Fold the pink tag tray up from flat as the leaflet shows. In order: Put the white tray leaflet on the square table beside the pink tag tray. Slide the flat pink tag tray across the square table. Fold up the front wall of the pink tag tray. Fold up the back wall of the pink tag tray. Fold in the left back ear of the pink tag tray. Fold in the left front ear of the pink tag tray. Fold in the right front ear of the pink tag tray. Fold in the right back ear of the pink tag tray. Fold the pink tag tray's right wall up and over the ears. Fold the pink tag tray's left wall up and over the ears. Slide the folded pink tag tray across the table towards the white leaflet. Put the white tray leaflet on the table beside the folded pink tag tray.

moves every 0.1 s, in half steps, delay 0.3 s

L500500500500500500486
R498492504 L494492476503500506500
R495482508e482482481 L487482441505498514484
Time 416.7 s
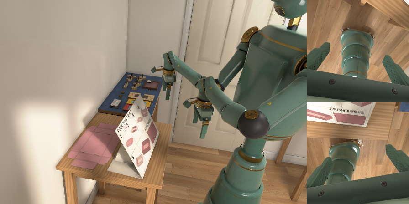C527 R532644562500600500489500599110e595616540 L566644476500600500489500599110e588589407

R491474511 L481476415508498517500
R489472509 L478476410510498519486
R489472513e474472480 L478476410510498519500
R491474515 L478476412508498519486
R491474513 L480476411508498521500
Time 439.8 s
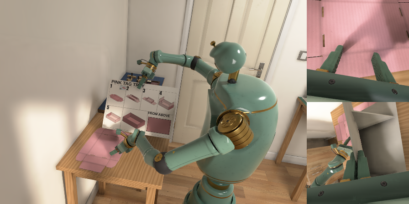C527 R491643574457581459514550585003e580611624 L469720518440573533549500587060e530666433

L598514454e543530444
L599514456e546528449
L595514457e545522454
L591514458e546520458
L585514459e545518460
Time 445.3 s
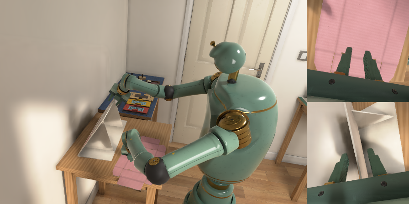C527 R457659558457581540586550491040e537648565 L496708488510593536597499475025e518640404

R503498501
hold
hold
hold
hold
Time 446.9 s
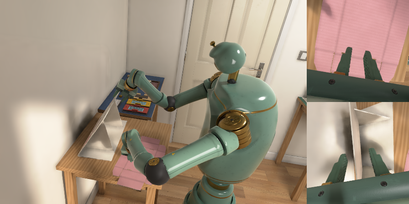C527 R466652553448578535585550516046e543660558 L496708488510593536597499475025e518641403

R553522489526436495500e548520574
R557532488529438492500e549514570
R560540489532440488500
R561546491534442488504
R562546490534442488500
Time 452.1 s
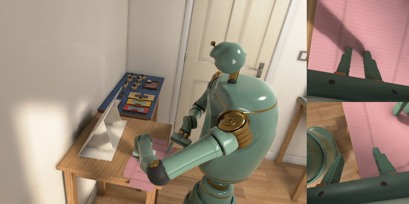C527 R547714510465589471407471524060e593676592 L509720499509593537597501476025e520650411

R474540511506496528500
R481526507506498521500
R482512504502500512500
R478500504
R482482504
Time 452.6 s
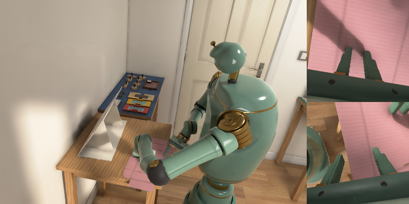C527 R542722512451583473413455520060e597676594 L509720499509593536597501476025e520650411

R491466503
R489458504
R484458504
R478462504499500498500
R470466505497500492500
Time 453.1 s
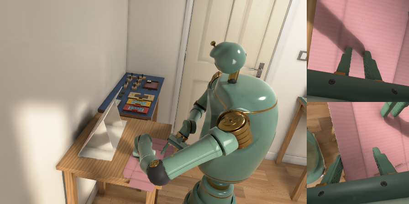C527 R538717513450582473414454520060e594675594 L509720499509593537597501476025e520650411

R462474507498500488500
R458482509496500484500
R457492509496500482500
R455502510496500482500
R458510509496500482500
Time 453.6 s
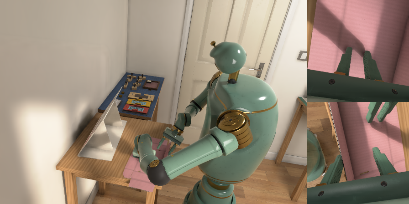C527 R531710515457586472410462520060e586673595 L509720499509593537597501475025e520650411

R464514507496500484500
R478510504498502490500
R494506502498502494486
R522514496495500487500
R545526490494500477484 L506514498
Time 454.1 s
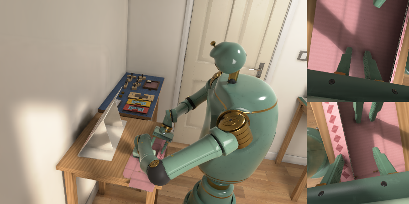C527 R522712517470590469405476522060e578670594 L509720499509593537597500475025e520650411

R561534486493500469500
R561534486495500468488
R538524493497500480500
R513512495497500492480 L506510498
R502504499 L506498500
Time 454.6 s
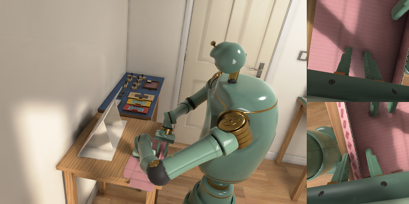C527 R533718514489593464403497523020e579671594 L509720499509593537597500475025e520650411

R498502501500500500500 L506486500
L504484499
hold
R500502500 L500498500
hold
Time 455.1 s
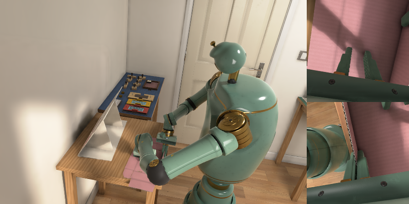C527 R535720514492593463403501523001e580671594 L510718499509593536597500475025e520649411

hold
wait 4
R497502499504498516500 L500470500500500500489
R493500498506498530500 L496444501500500500484
R493498498508498535500 L483444500498498501500
R493496498508498535500 L466460500496498499500
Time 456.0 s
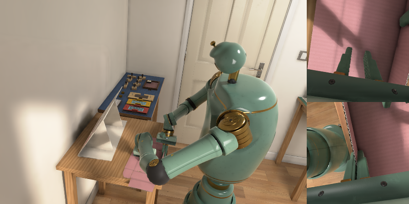C527 R535720514491593464403499523001e581671594 L510718499510593536597500475020e519648410

R492496496507498536500 L448476498494496500500
R492496496507496536500 L437484495492494503500
R493496498507496536500 L434488494492494503500
R493496498507498536500 L432486495492494503492
R493498498507498536500 L432488495492494501500e487478528
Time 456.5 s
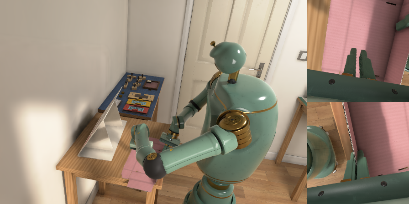C527 R533719513463588469408467519001e589674593 L501707499508594533597499478008e515641413

R495498498507498536500 L432488495492494501500e487478530
R493496498507498536500 L437496497494496502500
R492496496507498536500 L440508498494496502500
R492500496505498537500 L445524501
R493500498503498533500 L453536506
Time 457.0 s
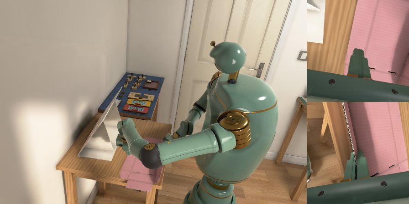C527 R531718513437573474422438514001e597677593 L483704498506596527598499483000e512636421

R497500499503498520500 L472528504
L490510502
hold
R500498500501500502500
hold
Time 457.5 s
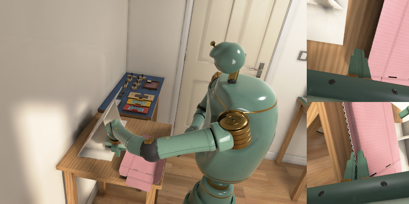C527 R529718512421557475440421510001e601678592 L472709498505597525599499484000e513639430

hold
L508522499
L516542498
L518544498
R500500500499500498500 L518532496
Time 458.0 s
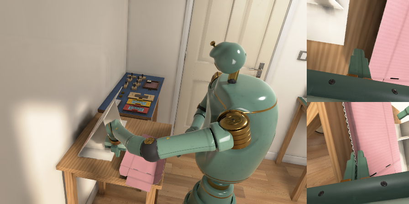C527 R529718512421556475441420510001e601678591 L472710498504597525599500484000e513640429

R500498500498500494500 L519516495
R498498501498500488500 L522504496
R498498501496500478500 L518496498
R498498501495500468500 L513494500
R494500500495500462500 L511494500
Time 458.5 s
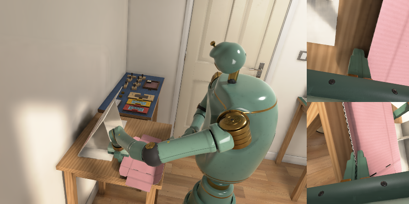C527 R529718512423558475438422510001e600677592 L477718497504597525599500484000e515644427

R493500498495502462500 L509496501
R493500498493502464500 L509496501
R493500498493502464500 L509496501
R492500501493502464500 L510496503
R491500499493502464500
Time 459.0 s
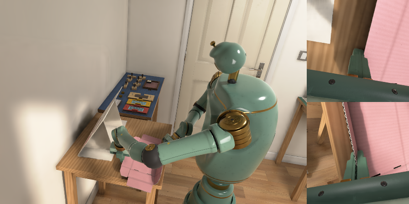C527 R529719512445578471417446513001e591676593 L478717497503597525599500485000e515643425

R491502499493502462500 L509498501
R493502498493502464500 L509498501
R494502500495502463500 L510498503
R494504500495502463500 L510498503
R492504501495502463500
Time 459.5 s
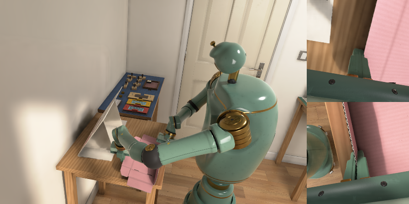C527 R529719512476591466403480515001e580672592 L479716497503597525599500485000e514643424

R492504501495502463500 L508498504
R492504501495502463500 L508498504
R492502501497502467500 L510498503
R494502500498502482500 L516498503
L524494502
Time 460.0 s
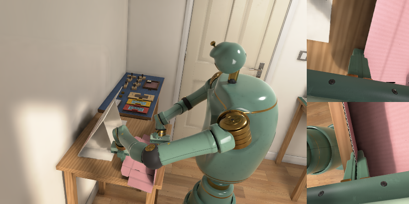C527 R528719512510591460402517515001e568668589 L479716497504597525599500485000e514642424

R494502500502502512500 L532492501
R494502500504504524500 L539490501
R496504499504504528500 L536486500e498488482
R497504499506502528500 L532486499
R500504500506500528500 L535494496
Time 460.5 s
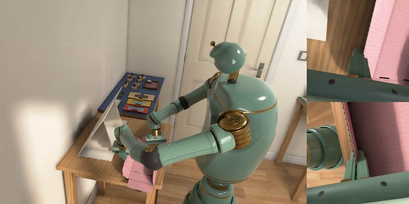C527 R528719512517590459404525514001e567668589 L483714496504597525599500485000e514642420

R502504499505500526500 L539502496
R500504500504500516500 L538510495
R500504500 L533514497
L521512499
L506504500
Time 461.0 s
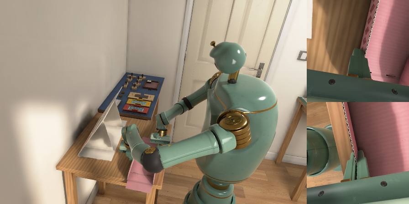C527 R528719512495593463401501516001e573670591 L492713495504597525599500484000e515641415

L482490504
L458482507
L434488511
L419500506
L434512471496500501500
